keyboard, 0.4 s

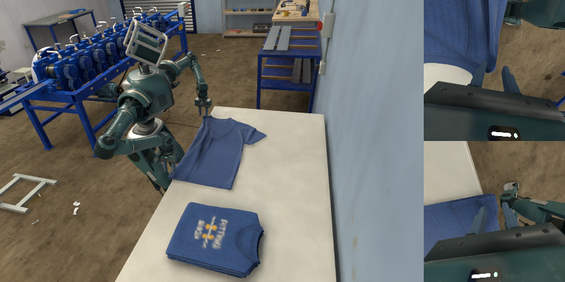R -297 974 1119, -6 100 1, -96 -6 27, 35. L -128 972 1695, -7 100 1, -96 -7 28, 35. Base. Camera 1817, -4 58 81, 100 7 0

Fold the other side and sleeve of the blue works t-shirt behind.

R> d5 r23 s2 i1 j4 L> d10 r32 s3 i1 j5
